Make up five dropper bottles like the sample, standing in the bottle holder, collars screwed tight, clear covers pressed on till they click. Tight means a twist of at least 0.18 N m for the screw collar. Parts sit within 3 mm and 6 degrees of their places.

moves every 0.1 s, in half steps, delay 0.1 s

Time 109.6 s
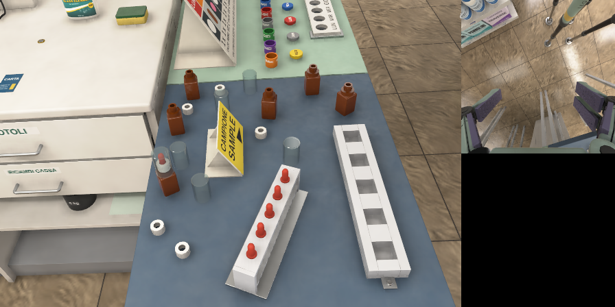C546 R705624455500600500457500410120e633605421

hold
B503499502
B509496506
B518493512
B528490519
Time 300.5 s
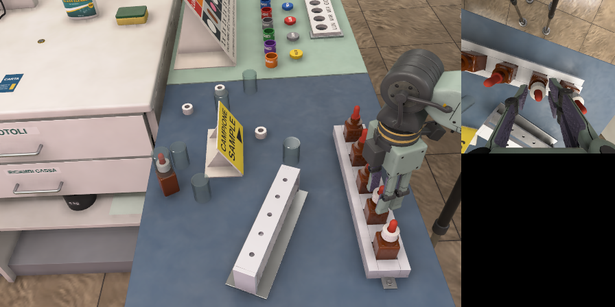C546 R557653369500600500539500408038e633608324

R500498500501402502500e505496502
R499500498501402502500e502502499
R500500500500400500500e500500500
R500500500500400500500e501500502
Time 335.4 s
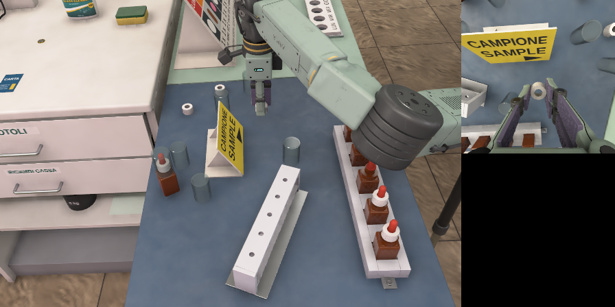C546 R507650437500600500506500600025e550603359

R529468472500464500500e524494477
R534478470499464498500e519508471
R534482470499464498500e523500471
R535484467499464498500
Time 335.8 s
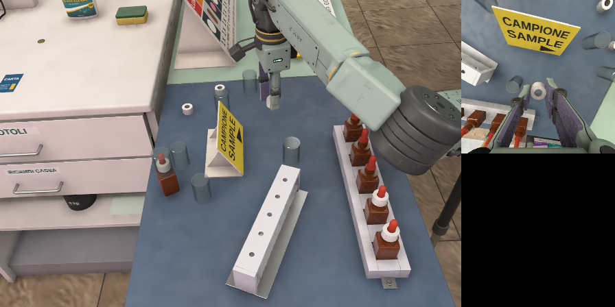C546 R512643431500600500482500598025e556600354

R533486468499464498500
R533486468500464500500
R535488467500464500500
R537490466499464498500e534502470
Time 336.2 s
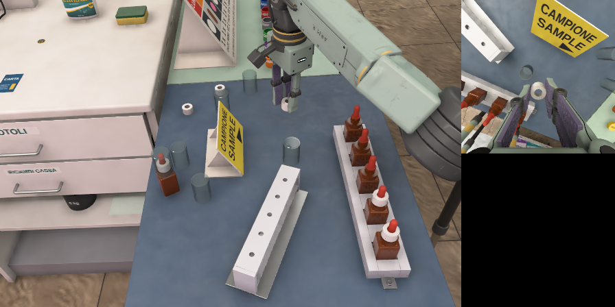C546 R521640424500600500453500588025e564597347

R534492465499464498500e523518469
R532494466499464498500e530512470
R532494466499464498500
R532496466499464498500
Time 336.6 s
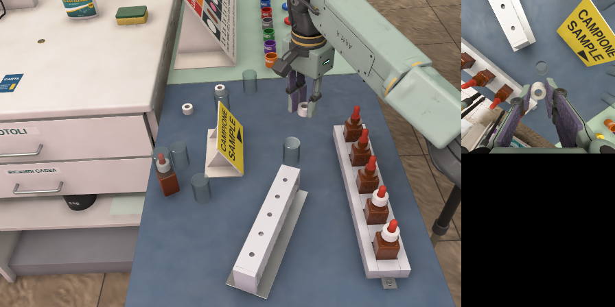C546 R529638416500600500430500572025e572598341

R532498466500464500500
R534500465500464500500
R536498464500464500500
R533498464499464498500e554500478
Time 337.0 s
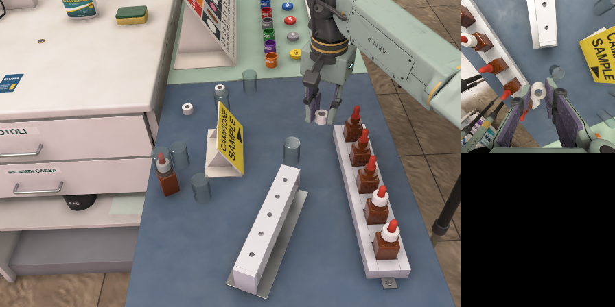C546 R535638410500600500415500553025e584596335

R533498464501464497500e541514475
R532496464501464497500e534524474
R532496464500464500500e543516479
R533498464500466500500e552506483
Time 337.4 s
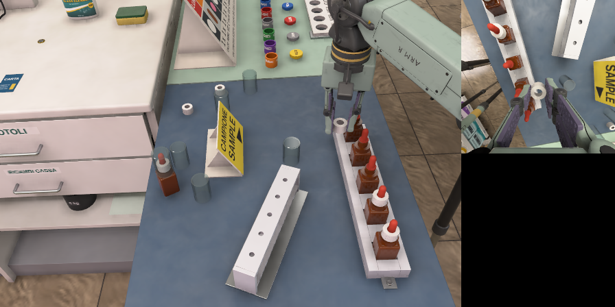C546 R544637401500600501403500524025e594598330

R536500464499466498500e548510483
R534500465499464498500e548510485
R532498466499462498500e556504491
R532498469500464500500
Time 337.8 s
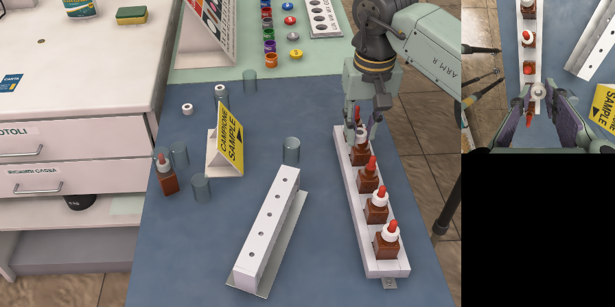C546 R551637393500600501400500496025e606600326

R526508476499468498500
R517516485499472498500
R507522492500478500500
R503522496500484500500
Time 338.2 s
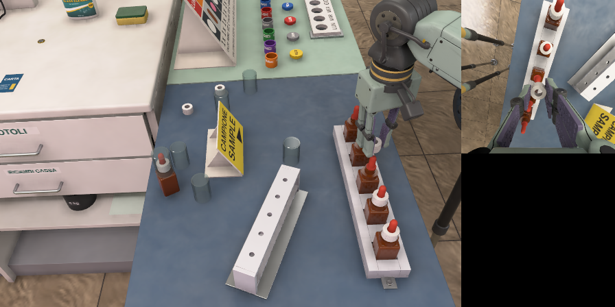C546 R556639388500600500404500473025e617600326

R499514498
R500504500500498500500
R500500500
hold
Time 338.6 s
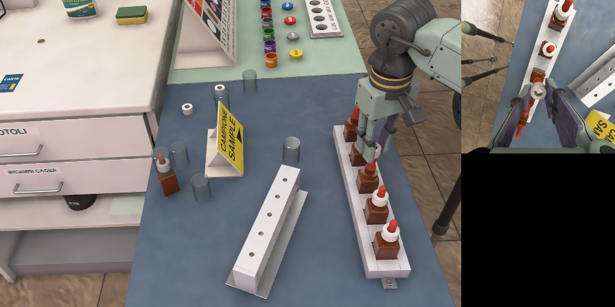C546 R556641388500600500405500468025e619600326

hold
R502504499
R504506498
R503510496
R500514496
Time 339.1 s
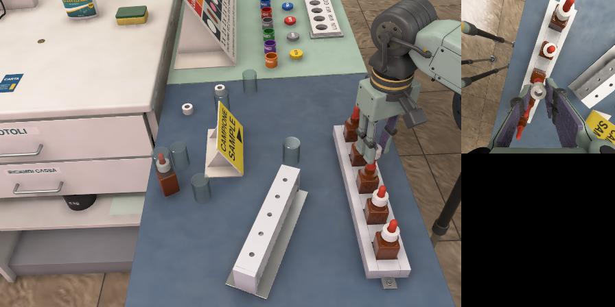C546 R557642388500600500405500468025e619601326

R501518497
R502518499
R502518499
R502518499
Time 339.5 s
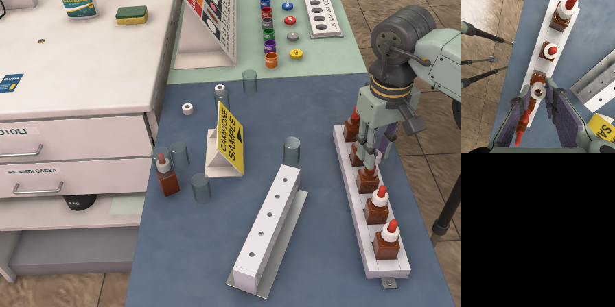C546 R557646387500600500405500468025e620602325

R502514499
R500508500
R500504500
R500502500
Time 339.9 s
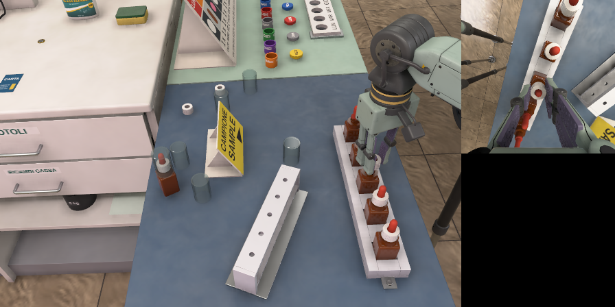C546 R557649387500600501405500468025e620603324

hold
hold
R499500503
R497502504
R497506504
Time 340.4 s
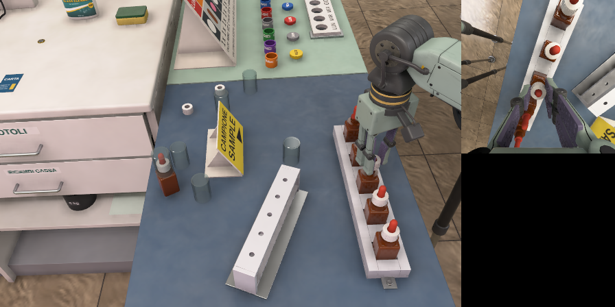C546 R557649387500600501405500468025e620603324

R499510503
R501510502
R501510502e496508495
R500508500
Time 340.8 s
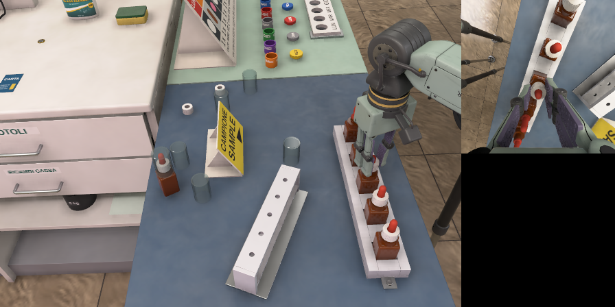C546 R557651388500600500405500468025e620603324

R500508500
hold
hold
R500508500500516500500
R500508500500532500500
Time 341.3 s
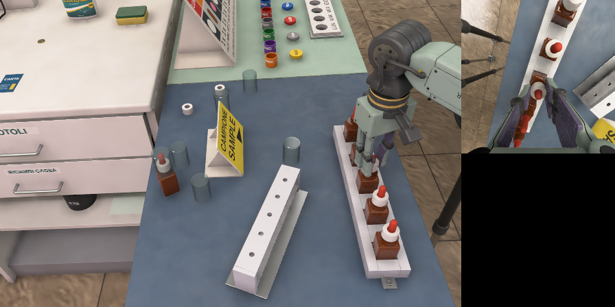C546 R557651388500600501405500469025e619604324

R500508500499540498500
R499508498499540498500
R499508498500540500500e497506499
R499508498498540501500e503498501
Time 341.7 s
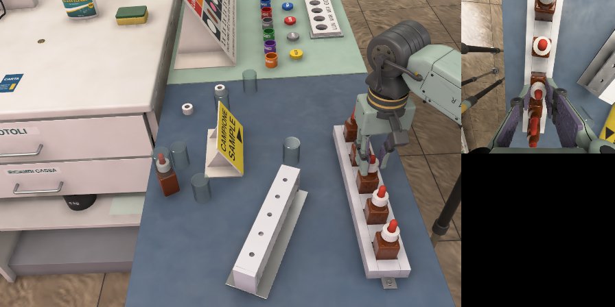C546 R557651388500600501400500497025e616609322

R500508500498540501500e492510497
R500508500500540500500
R499506498500540500500e491516495
R499506498500540500500e504496503
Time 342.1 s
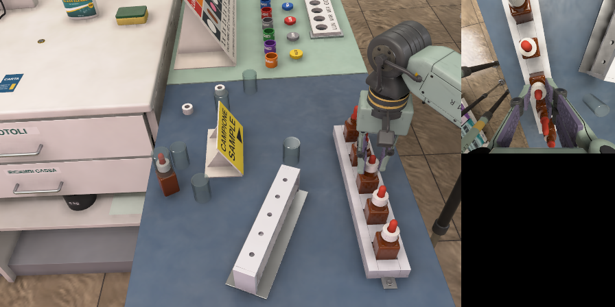C546 R557651388500600501404500526025e615611321

R499506498500540500500e501498502
R499506498498540501500e495510498
R500506500498540501500e501498502
R500506500500540500500e504494503
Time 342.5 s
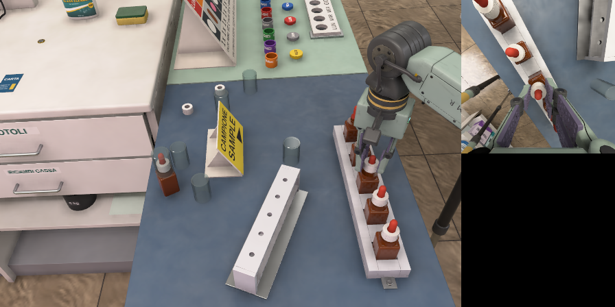C546 R557651388500600500414500550025e615611321

R500508500500540500500
R500508500500540500500e497504499
R500508500499540498500e504492505
R498508501499540498500e498502501
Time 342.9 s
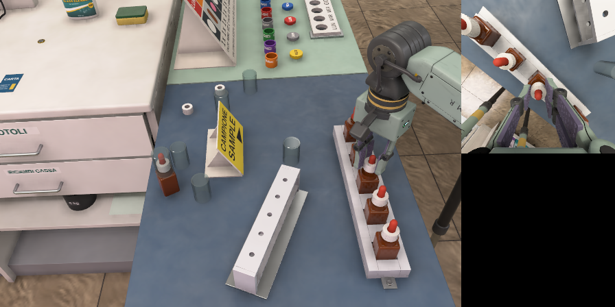C546 R557651388500600500435500576025e615611321

R498506501500540500500e495508498
R500506500500540500500e504496500
R500506500500540500500e502498499
R500506500500540500500
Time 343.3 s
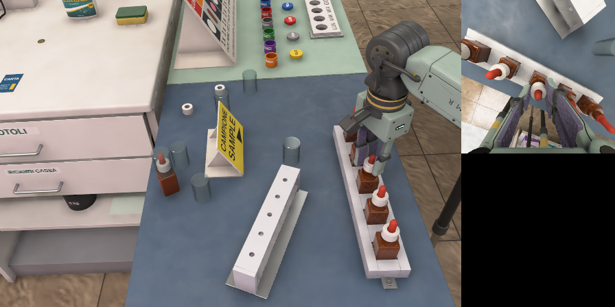C546 R557651388501600500459500591025e615610322

R500508500500540500500e491516495
R500508500500540500500e505496502
R500508500498540501500e503498501
R499506498500538500500e494512496
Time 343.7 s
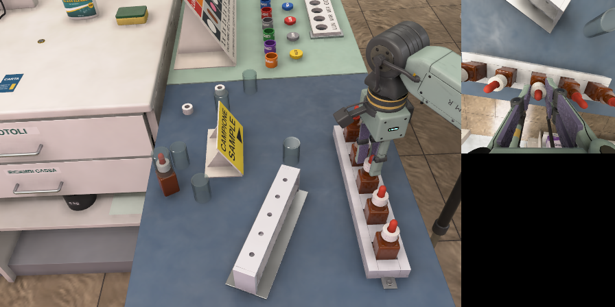C546 R557652388501600500488500599025e614611322

R497506499500540500500e502500499
R498506501500540500500e504494503
R499506503500540500500e495508498
R498506501500540500500e497504499
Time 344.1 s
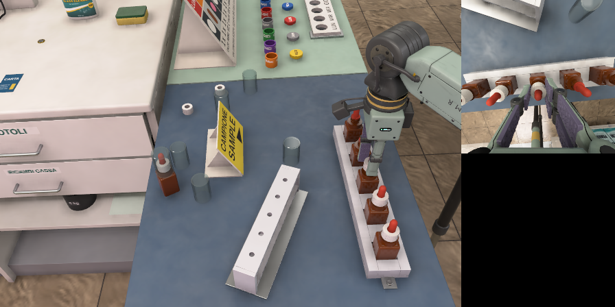C546 R557652388500600500517500599025e614611322

R500506500500540500500e505494502
R500506500500540500500e499504498
R500506500500540500500e496508497
R500506500500540500500e505496502
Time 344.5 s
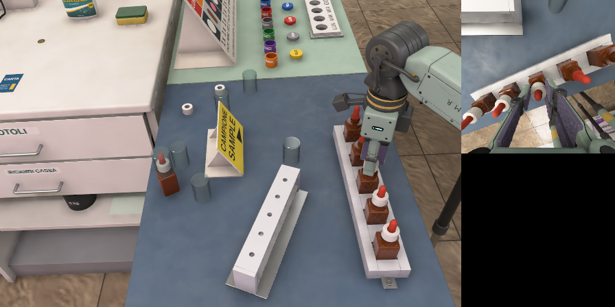C546 R557652388500600500545500589025e614611322

R501506502500540500500e503498501
R499506503500538500500e494510496
R498506501500540500500e502498499
R498506501500540500500e504496500
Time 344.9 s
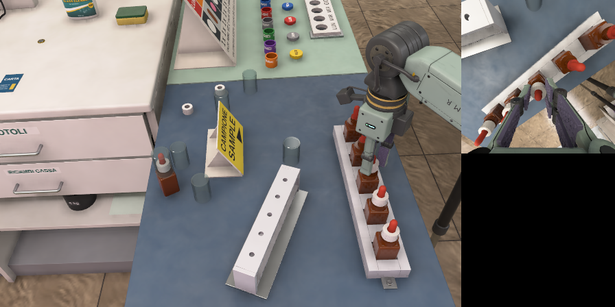C546 R557652388500600500569500573025e614611322

R501506502500540500500e496510497
R500506500500538500500e498510496
R500506500500524500500e504500498
hold
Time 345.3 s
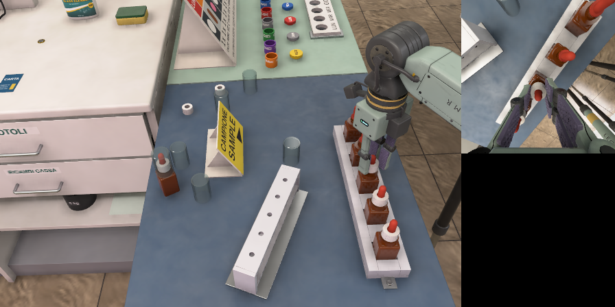C546 R557652388500600500585500553025e614611322

hold
hold
R500506500500516500500
R498506501500534500500e499506498
